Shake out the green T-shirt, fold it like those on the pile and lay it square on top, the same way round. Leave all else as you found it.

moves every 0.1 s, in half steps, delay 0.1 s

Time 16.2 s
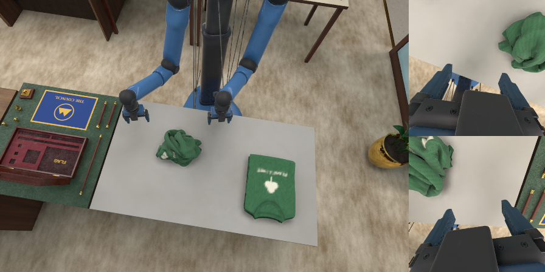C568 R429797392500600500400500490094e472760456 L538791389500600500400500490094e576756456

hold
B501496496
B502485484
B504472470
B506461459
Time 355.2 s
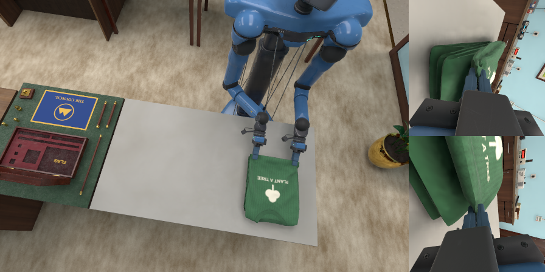C568 R592827349486550414492413451006e560812468 L647827340487550414492413451007e675812467

R501508506 L501508506498500501500
hold
L501500502
hold
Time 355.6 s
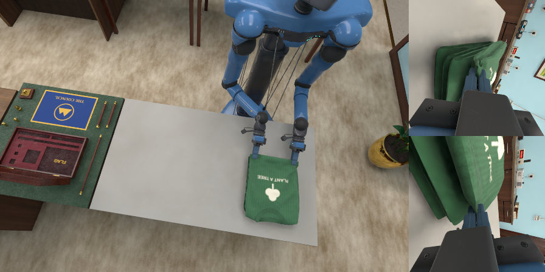C568 R592829350486548414492413452006e559812468 L647829341487549414492413452007e675811469

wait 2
R499500503 L501500502
R500502504498500501500 L500502504498500501500
R501504506496500500500 L501504506497500502500
R500504509 L502506508497500502500
R501506511497500502500 L503506510496500500500
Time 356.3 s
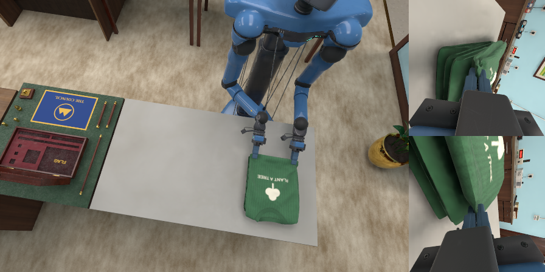C568 R592829351486547413492412453006e559812469 L648829342486548413493412453007e676811470

R501506511497500502500 L501506511496500500500
R501508511496500500500 L501506511497500502500
R501506511496500500500 L501506511497500502500
R501506511497498502500 L503506510496500500500
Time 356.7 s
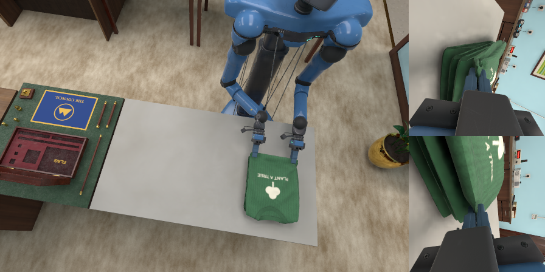C568 R592831353486545412493410456006e556812472 L648831344486545412493411456007e677810474

R501506511497498502500 L502506508496500500500
R501504506496500500500 L501504506
R500502504 L501502506498500501500
hold
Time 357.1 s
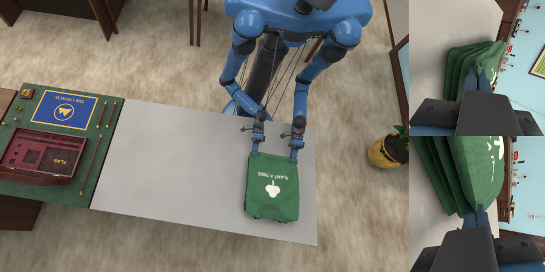C568 R593832355486542410493409459006e555811473 L648832346486543411493410458007e677810476

hold
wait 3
L500502500
hold
hold
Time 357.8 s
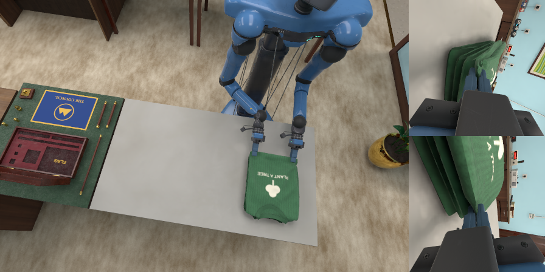C568 R593832355486542410493409458006e555811473 L648832346486542410493409458007e678810476

R500500500500500500522 L500500500500500500521
hold
hold
hold
R500500500
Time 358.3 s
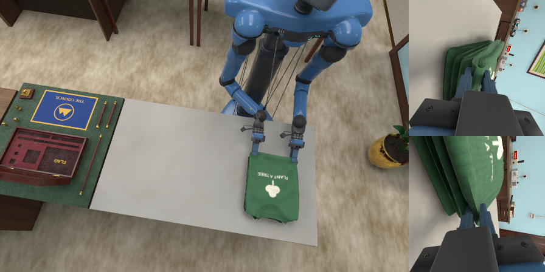C568 R593832355486542410493409459027e555811473 L649832346485542410493409459028e678809476

hold
hold
hold
hold
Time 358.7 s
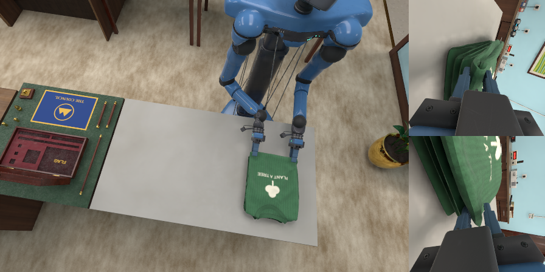C568 R593832355486542410493409459028e555811473 L649832346485542410493409459028e678810476

hold
hold
hold
R500502504 L500502504
R501502511 L501502511
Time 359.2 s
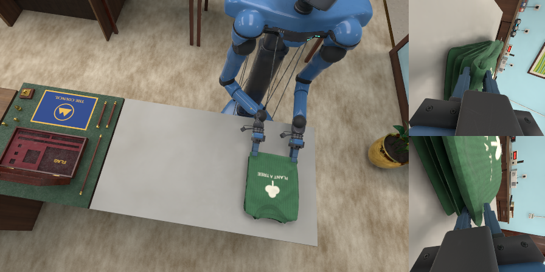C568 R593832355486542410493409459028e555811473 L649832347485542410493409459028e678809477

R505500520503500501500 L504500519
R504500528 L505498525502500499500
R505496529 L504494528
R505494529502500499500 L504494528502500499500
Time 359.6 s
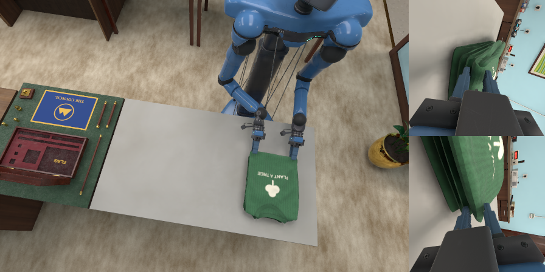C568 R593832360486543411493410458028e553811475 L649832351486543411493410458028e679808480

R505494525 L504494523
R503496521504500500500 L503494521503500501500
R504494519507500501500 L502492520507498501500
R501492518509500500500 L504490519511500499500
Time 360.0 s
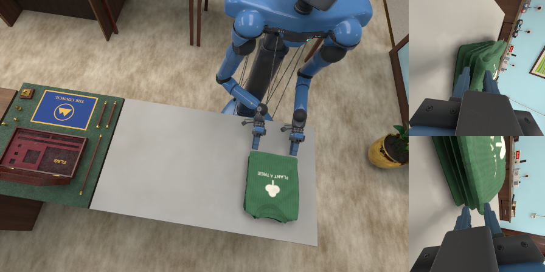C568 R594831366486546412493411455028e550810477 L650831357486546412493411455028e681806485

R499488519510502497500 L505488518510500497500
R498484517511500499500 L504486516510500497500
R497482515511500499500 L503482514511500499500
R496480514511500499500 L505480513511500499500
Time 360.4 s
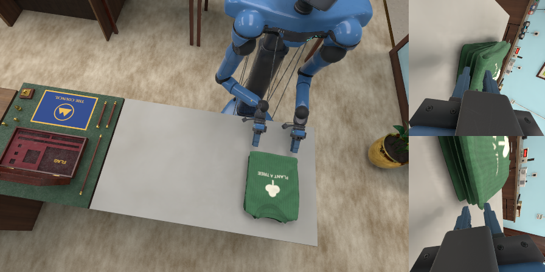C568 R594828369486552416492414449028e549810477 L651828360487552416492415449028e681806486

R497480511509500500500 L505480509509500500500
R496480509508500498500 L504480507509500500500
R497484506506500499500 L503484505506500499500
R498488504504500500500 L502488503503500498500
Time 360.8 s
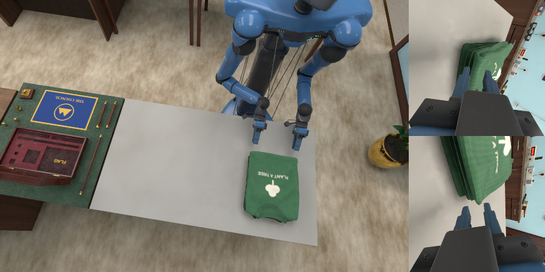C568 R593823372487558420491419443028e550810477 L652823362487558420491419443028e680806485

hold
hold
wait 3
R499500498
hold
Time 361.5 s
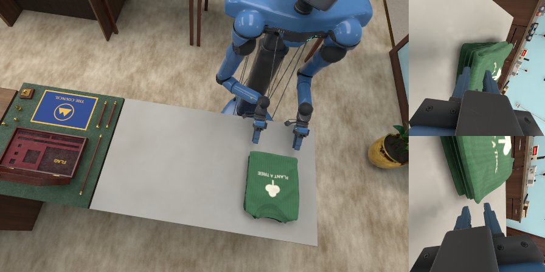C568 R593823372487559420491419442028e550810477 L652823363488559420491419442028e680807485

R500500500
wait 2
R500498500 L500496500
R500488500e500490500 L500488500e500490500
R500476500e500476500 L500478500e500476500
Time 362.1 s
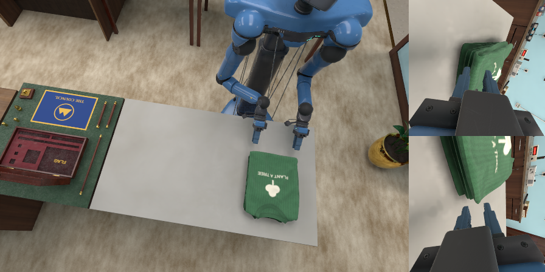C568 R593822372487559420491419442028e550810477 L652822363488559420491419442028e680806485

R500466500e500464500 L500466500e500464500
R500458500e502460499 L501458502e499460498
R500450500e502460496 L500448500e498460497
R500452500e502460496 L500450500e498462497
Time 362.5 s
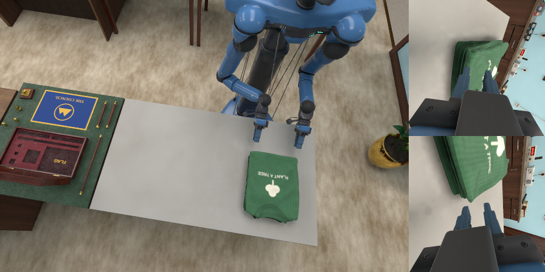C568 R593814372487559420491419442028e550801476 L652814363488559420491419442028e680798484

R500458500e502460499 L500458500e499462498
R500460500e500462500 L500462500e500462500
R500462500e500462500 L500464500e500462500
R500464500e500462500 L500464500e500462500
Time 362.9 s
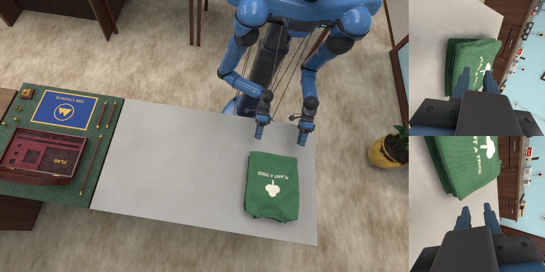C568 R593804372487559420491419442028e550793476 L652804363488559420491419442028e680789484

R500462500e500462500 L500462500e500462500
R500464500e500460500 L500462500e500460500
R500462500e500460500 L500462500e500460500
R499460503e500460500 L500462500e500460500
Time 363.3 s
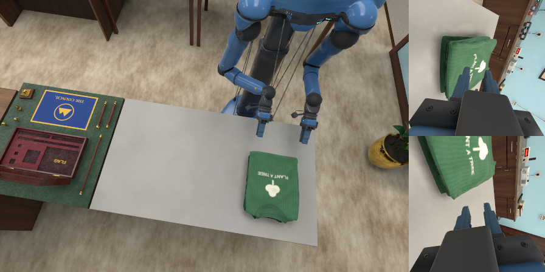C568 R593796372487559420491419442028e550784476 L652795363488559420491419442028e680780484

R499462503e500460500 L500462500e500460500
R500460500e500460500 L500460500e500460500
R500460500e502460499 L500460500e500460500
R500460500e502460499 L500458500e500460500
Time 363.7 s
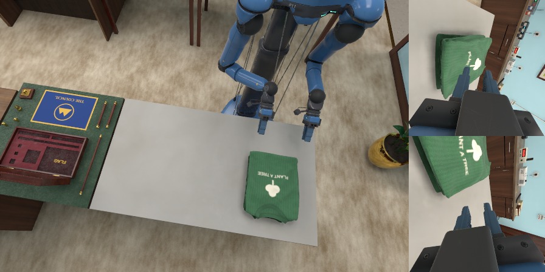C568 R593787372487559420491419442028e550775476 L652787363488559420491419442028e680771484

R500460500e502460499 L500458500e500460500
R500464500e500460500 L500464500e500460500
R500476500e498462504 L500476500e500462504
R500488500e498478501 L500488500e499476503
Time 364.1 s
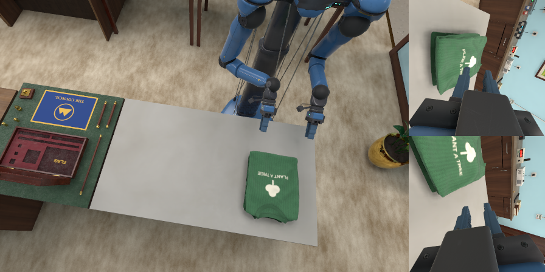C568 R593779372487559420491419442028e550766477 L652778362488559420491419442028e680763484

hold
hold
hold
hold
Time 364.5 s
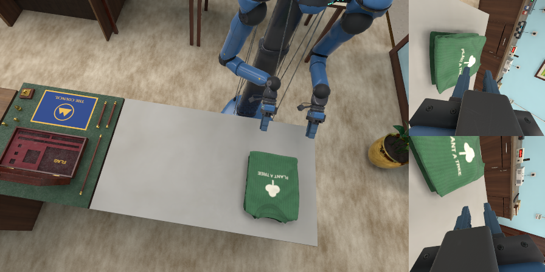C568 R593778372487559420491419442028e550765477 L652778362488559420491419442028e680762485

hold
hold
hold
hold
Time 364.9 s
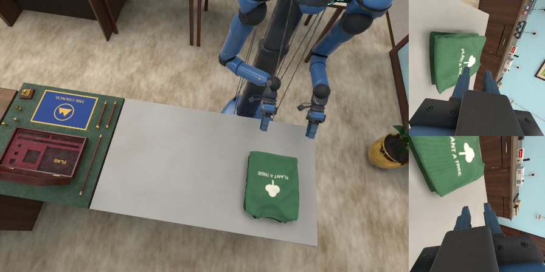C568 R593778372487559420491419442028e550765477 L652778362488559420491419442028e680762484

hold
hold
hold
hold
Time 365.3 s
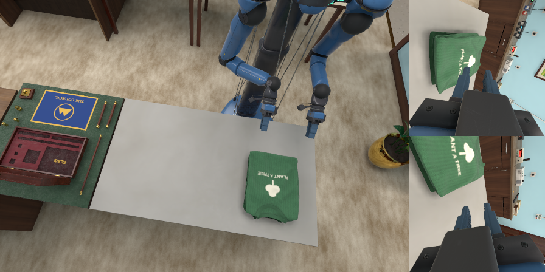C568 R593778372487559420491419442028e550765477 L652778362488559420491419442028e680762484

done
